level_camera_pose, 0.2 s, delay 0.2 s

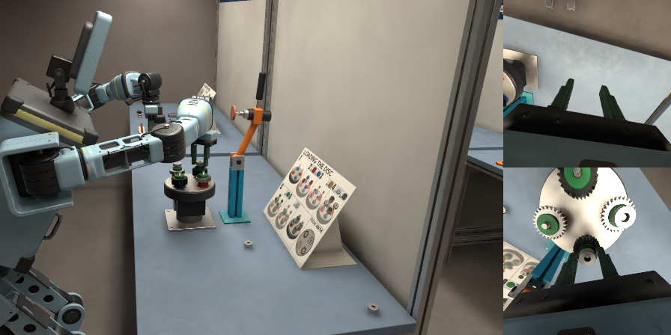R -159 507 1522, 0 100 1, -92 -1 39, 38. L -380 465 1729, 1 100 0, -27 1 96, 48. Base. Camera 719, 2 32 95, 100 -6 0
R460627631500600501408499539038 L405616682501600500473501596048 B500500500

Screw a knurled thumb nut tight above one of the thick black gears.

R460627631500600501408499539000
